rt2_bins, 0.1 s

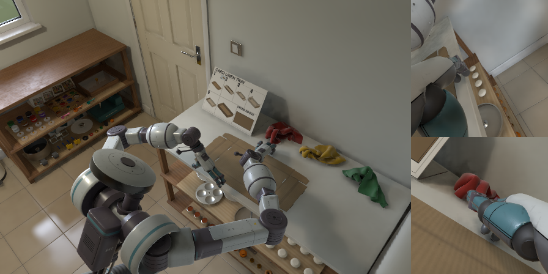R 963 -66 787, 34 1 -94, 94 3 34, 0, tips 83 118 99, 33 101 130, 7 105 137. L 612 61 836, 0 -1 -100, -2 100 -1, 119, tips 22 45 130, 30 -160 131, 6 -160 131. Base. Camera -144 -809 2293, 47 53 -71, 71 -70 -6

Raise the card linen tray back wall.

0 127 128 128 128 128 128 255 128 128 128 128 128 128 128 128 128 128 128 128 128 128 128 0 128 128 128 128 128 128 128 128 128 128 128 128
